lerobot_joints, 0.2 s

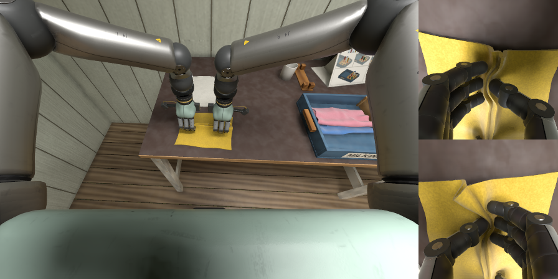R joints 110 13 -122 97 -60 16 0, 517 -53 837, -2 0 -100, -99 11 2, 5, tips 0 -9 143, 23 8 145, 0 14 147, -23 8 145. L joints 109 17 -123 97 -61 16 -18, 532 89 836, -1 0 -100, 99 -11 -1, 5, tips 0 10 142, 23 -10 145, 0 -13 146, -23 -10 145. Torso joints 656. Base. Head 0 58. Camera 125 0 1368, 53 0 -85, 0 -100 0
{"right_j1.pos": 109.7, "right_j2.pos": 12.6, "right_j3.pos": -121.9, "right_j4.pos": 97.4, "right_j5.pos": -60.5, "right_j6.pos": 16.4, "right_j7.pos": -0.5, "right_grip.pos": 4, "right_thumb_x.pos": 0.0, "right_thumb_y.pos": -9.1, "right_thumb_z.pos": 143.2, "right_index_x.pos": 23.0, "right_index_y.pos": 8.0, "right_index_z.pos": 144.9, "right_middle_x.pos": 0.0, "right_middle_y.pos": 13.7, "right_middle_z.pos": 146.7, "right_ring_x.pos": -23.0, "right_ring_y.pos": 7.9, "right_ring_z.pos": 144.6, "left_j1.pos": 109.4, "left_j2.pos": 16.9, "left_j3.pos": -122.9, "left_j4.pos": 96.7, "left_j5.pos": -61.3, "left_j6.pos": 15.9, "left_j7.pos": -17.8, "left_grip.pos": 4, "left_thumb_x.pos": 0.0, "left_thumb_y.pos": 9.8, "left_thumb_z.pos": 142.2, "left_index_x.pos": 23.0, "left_index_y.pos": -9.7, "left_index_z.pos": 145.1, "left_middle_x.pos": 0.0, "left_middle_y.pos": -13.0, "left_middle_z.pos": 146.0, "left_ring_x.pos": -23.0, "left_ring_y.pos": -10.1, "left_ring_z.pos": 144.9, "t1.pos": 656.0, "forward.pos": 0.0, "left.pos": 0.0, "turn_left.pos": 0.0, "pan.pos": 0.0, "tilt.pos": 58.1}

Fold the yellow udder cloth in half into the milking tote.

{"right_j1.pos": 110.4, "right_j2.pos": 12.8, "right_j3.pos": -121.5, "right_j4.pos": 97.6, "right_j5.pos": -61.0, "right_j6.pos": 17.0, "right_j7.pos": -0.4, "right_grip.pos": 0, "right_thumb_x.pos": 0.0, "right_thumb_y.pos": -3.4, "right_thumb_z.pos": 140.8, "right_index_x.pos": 23.0, "right_index_y.pos": 6.9, "right_index_z.pos": 144.5, "right_middle_x.pos": 0.0, "right_middle_y.pos": 7.5, "right_middle_z.pos": 144.6, "right_ring_x.pos": -23.0, "right_ring_y.pos": 7.0, "right_ring_z.pos": 144.3, "left_j1.pos": 110.2, "left_j2.pos": 17.0, "left_j3.pos": -122.4, "left_j4.pos": 97.1, "left_j5.pos": -61.9, "left_j6.pos": 16.6, "left_j7.pos": -17.6, "left_grip.pos": 0, "left_thumb_x.pos": 0.0, "left_thumb_y.pos": 5.4, "left_thumb_z.pos": 140.3, "left_index_x.pos": 23.0, "left_index_y.pos": -8.5, "left_index_z.pos": 144.7, "left_middle_x.pos": 0.0, "left_middle_y.pos": -8.1, "left_middle_z.pos": 144.1, "left_ring_x.pos": -23.0, "left_ring_y.pos": -9.7, "left_ring_z.pos": 144.6, "t1.pos": 656.0, "forward.pos": 0.0, "left.pos": 0.1, "turn_left.pos": 0.0, "pan.pos": 0.0, "tilt.pos": 58.1}
